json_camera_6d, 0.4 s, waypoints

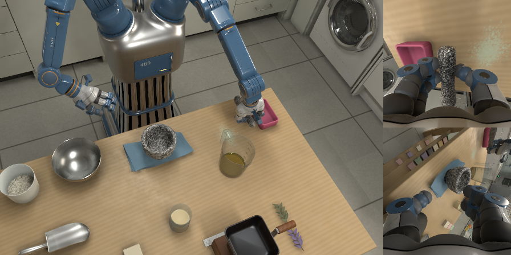R -307 -67 1269, 66 47 59, 74 -29 -61, 50, tips 0 -37 116, 15 35 118, -15 36 117. L 226 -43 1416, 10 46 88, -91 40 -10, 20, tips 0 22 115, 15 -20 117, -15 -21 117. Camera 1238, 9 -53 -84
{"right": {"position": [-0.307, -0.067, 1.269], "rotation": [0.115, -0.837, 0.535, 0.740, -0.287, -0.608], "gripper": 0.050, "thumb": [0.000, -0.037, 0.116], "index": [0.015, 0.035, 0.118], "middle": [-0.015, 0.036, 0.117]}, "left": {"position": [0.226, -0.043, 1.416], "rotation": [0.396, 0.795, -0.459, -0.913, 0.396, -0.102], "gripper": 0.020, "thumb": [0.000, 0.022, 0.115], "index": [0.015, -0.020, 0.117], "middle": [-0.015, -0.021, 0.117]}}

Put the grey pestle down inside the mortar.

{"right": {"position": [-0.388, -0.120, 1.270], "rotation": [0.113, -0.839, 0.532, 0.741, -0.286, -0.607], "gripper": 0.050, "thumb": [0.000, -0.037, 0.116], "index": [0.015, 0.035, 0.117], "middle": [-0.015, 0.036, 0.117]}, "left": {"position": [0.226, -0.043, 1.415], "rotation": [0.396, 0.797, -0.456, -0.913, 0.395, -0.102], "gripper": 0.006, "thumb": [0.000, 0.003, 0.102], "index": [0.015, -0.004, 0.107], "middle": [-0.015, -0.004, 0.107]}}
